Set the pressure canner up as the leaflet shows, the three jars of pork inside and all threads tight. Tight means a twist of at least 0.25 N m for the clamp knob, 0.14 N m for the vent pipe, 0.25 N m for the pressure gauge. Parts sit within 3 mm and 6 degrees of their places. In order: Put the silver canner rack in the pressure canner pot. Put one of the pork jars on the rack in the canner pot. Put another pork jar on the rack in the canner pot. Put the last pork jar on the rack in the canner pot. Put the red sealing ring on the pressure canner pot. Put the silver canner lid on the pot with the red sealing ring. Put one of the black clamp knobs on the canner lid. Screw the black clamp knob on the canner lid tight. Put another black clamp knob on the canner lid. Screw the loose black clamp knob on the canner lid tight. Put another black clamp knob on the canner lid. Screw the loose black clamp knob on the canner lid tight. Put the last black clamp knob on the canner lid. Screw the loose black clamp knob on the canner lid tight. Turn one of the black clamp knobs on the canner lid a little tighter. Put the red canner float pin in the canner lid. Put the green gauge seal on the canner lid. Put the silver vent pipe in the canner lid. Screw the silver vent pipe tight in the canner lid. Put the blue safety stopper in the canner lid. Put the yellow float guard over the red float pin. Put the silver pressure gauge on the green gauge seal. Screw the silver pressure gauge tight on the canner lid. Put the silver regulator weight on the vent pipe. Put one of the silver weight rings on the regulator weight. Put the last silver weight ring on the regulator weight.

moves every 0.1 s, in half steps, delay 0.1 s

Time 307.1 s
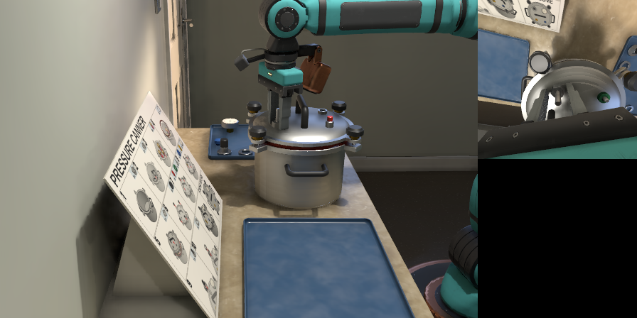C524 R523600522500600500447500585036

R503498500500350500500
R503498500500346500500
R502498499500346500500
R502498499500346500500
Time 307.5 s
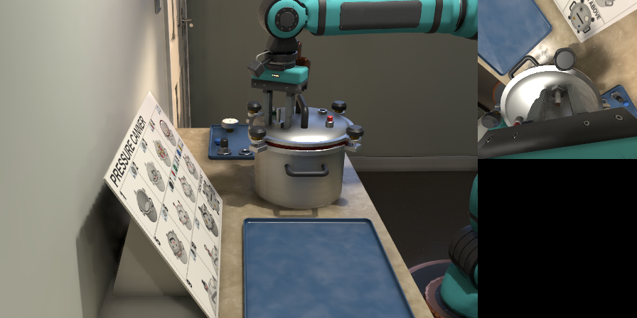C524 R523600522500600500403500525036

R502498502500344500500
R502498502500344500500
R503498503498344500500
R502498501500344500500
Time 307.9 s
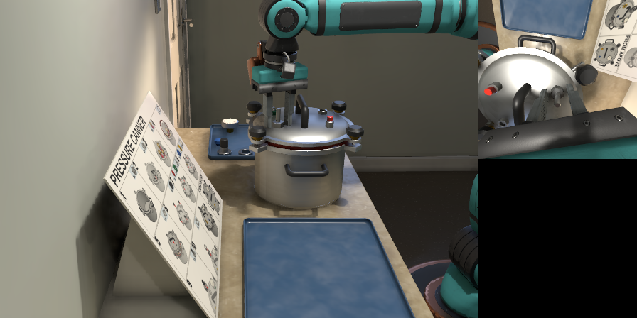C524 R523600522500600501415501447036

R502498501499344502500
R503498500498344501500
R503498501498344501500
R503498501500344500500
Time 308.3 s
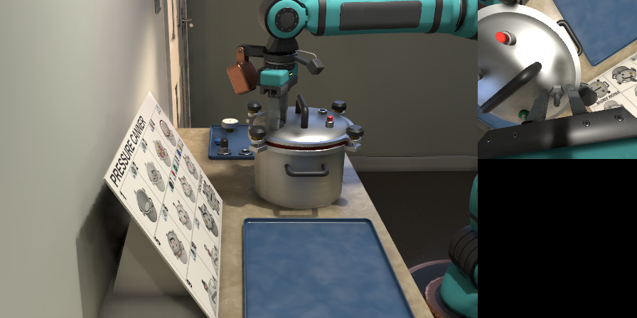C524 R523600522500600500479500402036

R502498500500344500500
R502498500500346500500
R502498501500346500500
R504498502500346500500
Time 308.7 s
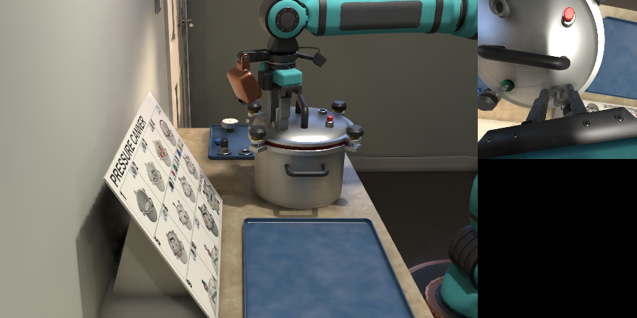C524 R523600522500600500556500417036

R503498503500344500500
R503498500500344500500
R503496501500344500500
R502496499499344498500
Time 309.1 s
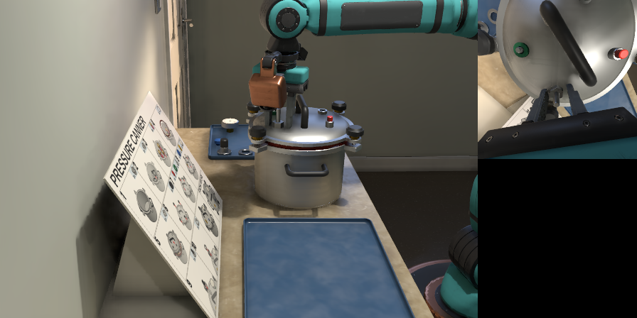C524 R523600522500600500599500483036

R502496500500344498500
R500498500500344498500
R500498500500368500500
R502498501500412500500
